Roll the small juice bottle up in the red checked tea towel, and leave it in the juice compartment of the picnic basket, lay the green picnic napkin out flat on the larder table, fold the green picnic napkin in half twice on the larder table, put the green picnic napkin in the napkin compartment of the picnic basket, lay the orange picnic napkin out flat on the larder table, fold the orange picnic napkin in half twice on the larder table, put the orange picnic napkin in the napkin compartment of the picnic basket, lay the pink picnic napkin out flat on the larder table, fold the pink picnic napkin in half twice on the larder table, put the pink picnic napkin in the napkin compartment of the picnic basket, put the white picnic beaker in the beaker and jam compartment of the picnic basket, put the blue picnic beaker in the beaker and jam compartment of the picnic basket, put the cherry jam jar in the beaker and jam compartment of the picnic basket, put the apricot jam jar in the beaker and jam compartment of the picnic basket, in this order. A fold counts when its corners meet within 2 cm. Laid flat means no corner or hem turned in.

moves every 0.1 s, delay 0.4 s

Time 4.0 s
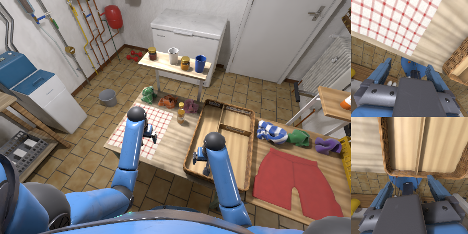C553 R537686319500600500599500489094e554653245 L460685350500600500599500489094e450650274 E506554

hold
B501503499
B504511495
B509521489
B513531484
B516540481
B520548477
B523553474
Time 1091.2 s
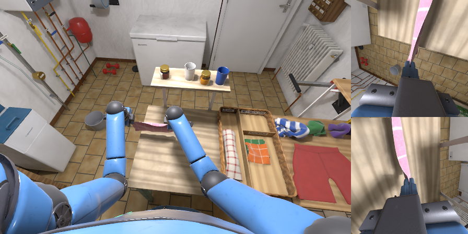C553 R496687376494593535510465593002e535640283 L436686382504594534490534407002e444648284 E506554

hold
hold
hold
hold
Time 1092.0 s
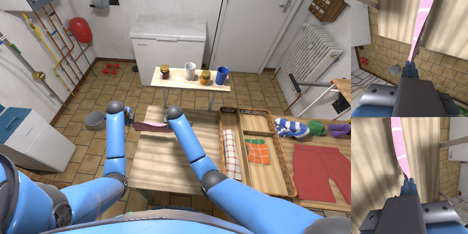C553 R495687376494593535510465593002e534640283 L436686382504594534490534407002e444648284 E506554

hold
hold
hold
hold
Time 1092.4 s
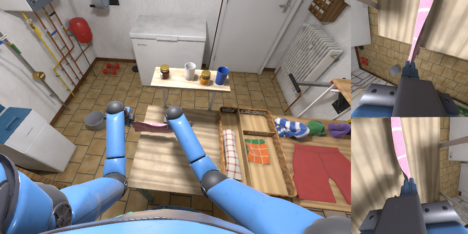C553 R495687376494593535510465593002e534640283 L436686382504594534490534407002e444648284 E506554

R501500500 L501500500
R503500499 L503500499
R507500497 L506500497
R511500495 L510500495
R518500492 L518499492
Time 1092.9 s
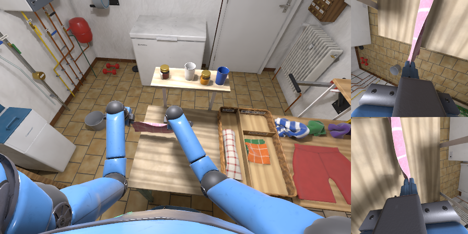C553 R495687376494593535510465593002e534640283 L436686382504594534490534407002e444648284 E506554

R524500490499501500500 L525499489
R527501489 L528500488500501500500
R527501489500500500500 L527502488
R527502489 L527503489
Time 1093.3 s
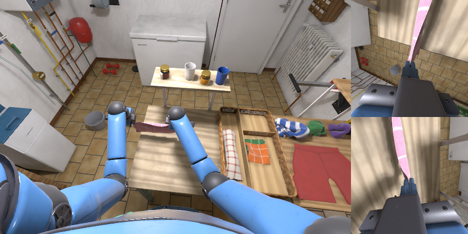C553 R498687375494593535510465593002e536642282 L439686381504594534490534407002e445648283 E506554

R526502490 L526504490499500500500
R524503491499500500500 L524504491
R523503491 L523504491499500500500
R523504491499500499500 L523504491
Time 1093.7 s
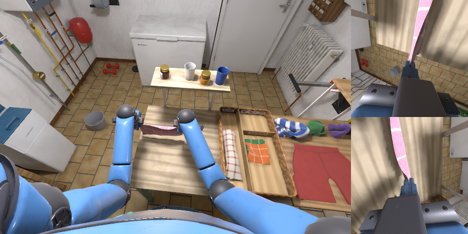C553 R509687370494593535511466593002e542645276 L450687376504594534489534407002e447650278 E506554

R524506491498501499500 L523504490499500499500
R523505491 L524504489498500499500
R522506490499500500500 L523505489
R518507490499500500500 L519507490499500500500
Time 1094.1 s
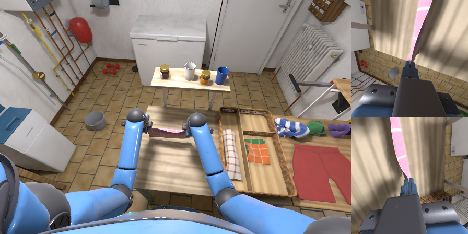C553 R521689366493594534511466594002e547648270 L462688372504594533489533406002e450650275 E506554

R514508489 L514508490
R508509489 L508509489
R503510488 L503510488
R500511488 L499511488
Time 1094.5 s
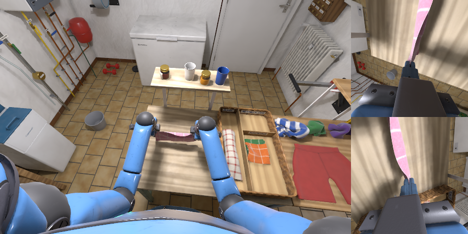C553 R531691361494594533511468594002e550650265 L472691367504595531490532406002e451651272 E506554

R499512486 L499512487
R498511485 L499512486
R498511484501500500500 L499511486501500500500
R499511485 L498512485
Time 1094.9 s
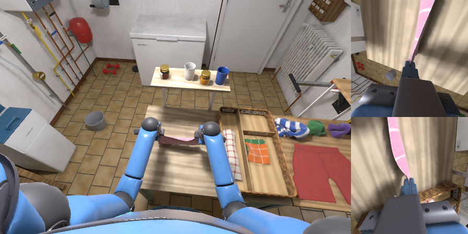C553 R535695356494595532511469594002e552651259 L476695362504595531490531406002e451652268 E506554

R499512486501499500500 L498513485501500500500
R498514486501499500500 L498514485502500500500
R498515485502500500500 L498515485
R498515485 L498515485501500500500
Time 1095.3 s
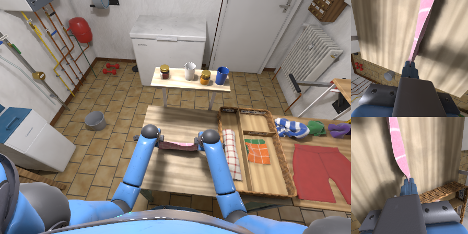C553 R534701350494594533511468594002e553652252 L475700356504595531490532406002e449652261 E506554

R499516485501500501500 L499516485501500500500
R498516486501500501500 L499516486502500500500
R497515486502500500500 L499514487
R498513487 L499513487
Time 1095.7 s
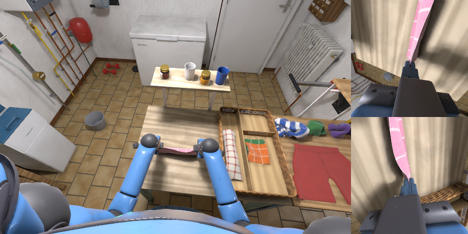C553 R533708343494594535511466593002e554653243 L474707349504594534490534406002e447653252 E506554

R499511489501500500500 L499512487501500499500
R499512489 L499512488
R499512489 L498512488
R499512488501500500500 L498512489
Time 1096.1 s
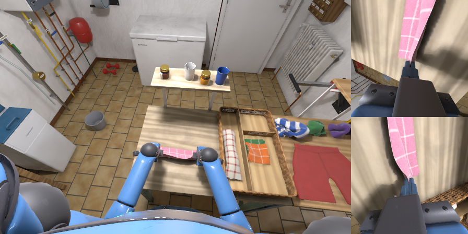C553 R532714337494593536511464593002e556652238 L474713343504593535490536407002e445652247 E506554

R498512488 L499511489501500500500
R498510490 L499510489
R499509491 L499509491
R500506493 L499506493
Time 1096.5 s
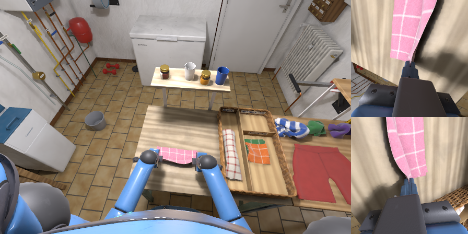C553 R532719332494593537511463592002e557652234 L473719338505593536490537407002e443652243 E506554

R500504496 L499504495
R500502498 L499502497
R500501498
hold
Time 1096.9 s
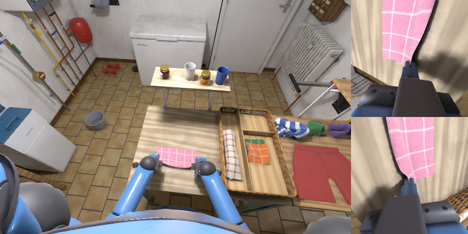C553 R531724328494592538511463592002e558652231 L473724334505593537490538408002e441651239 E506554

hold
hold
hold
hold
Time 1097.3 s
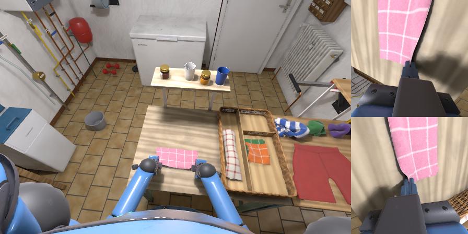C553 R531725326494592538511463592002e559652230 L472725332505593537490537408002e441651238 E506554

L501500501
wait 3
R500499500500500500515 L500500499500500500514
R500499500500500500512 L500500500500500500512
R500500500
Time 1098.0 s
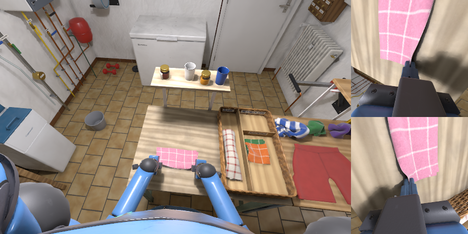C553 R531725326494592538511463592002e559652230 L472725332505593537490537408002e441651238 E506554

hold
hold
hold
hold
hold
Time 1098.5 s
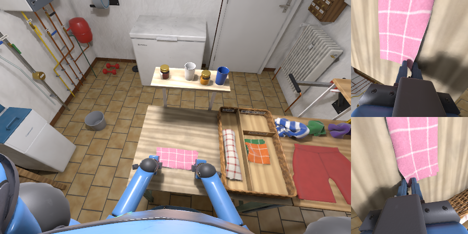C553 R531725326494592538511463592014e559652230 L472725332505593537490537408014e441651238 E506554

hold
R501499499 L500499499
R503499499 L498498499
R505498497 L495497498
R507497496 L492496498
R510496495499501500500 L489496497499500501500
R512494495497503500500 L488494497497500501500
R512492495496506500500 L488492498496500500500
R511492496494508501500 L488492499495500500500
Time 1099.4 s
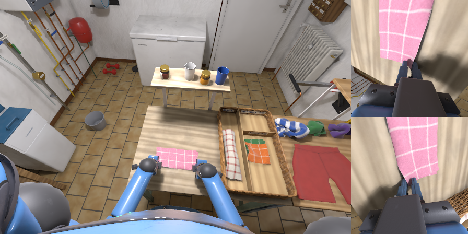C553 R532725326494592538511463592014e559651228 L471724332505593537490537408014e441651237 E506554

R510491497493508501500 L489491499494500501500
R509491498493507500500 L491491499494500501500
R507493499495506500500 L493493500495500501500
R505495500497505500500 L496495500496500501500
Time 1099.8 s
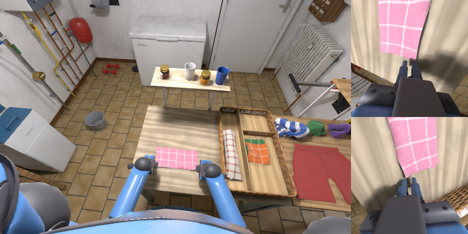C553 R537722323495594535515466593014e558651227 L466721331504594534490534407014e442650236 E506554

R503497500498502500500 L498497500
hold
hold
R499500500500501500497 L500500500500500500497
